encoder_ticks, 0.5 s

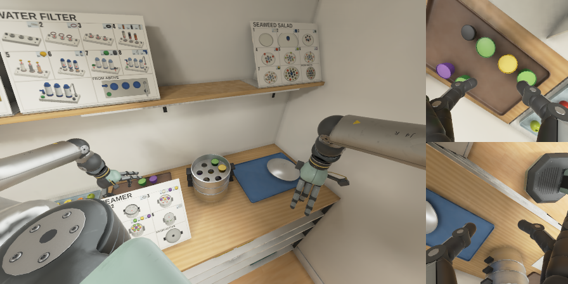R joints 114 2 -127 71 -63 34 -23, 618 -33 281, 0 0 -100, -100 -5 0, 62, tips 0 -41 145, 23 100 132, 0 39 146, -23 100 132. L joints 89 118 -107 93 -63 5 60, 218 700 142, 17 -2 -98, -98 9 -18, 58, tips 0 39 145, 23 -102 129, 0 -37 146, -23 -102 129. Torso joints 888. Base. Head 36 35. Camera 125 55 772, 66 47 -58, 58 -81 0
3343,2070,608,2854,1331,2435,1783,62,0,-41,145,23,100,132,0,39,146,-23,100,132,3055,3386,832,3105,1331,2105,2730,58,0,39,145,23,-102,129,0,-37,146,-23,-102,129,888,0,0,2048,2453,2451

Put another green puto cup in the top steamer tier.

3343,2070,608,2854,1332,2435,1783,62,0,-41,145,23,102,129,0,39,146,-23,102,129,3068,3400,747,3026,1401,2132,2690,58,0,39,145,23,-102,129,0,-37,146,-23,-102,129,889,0,0,2048,2452,2452
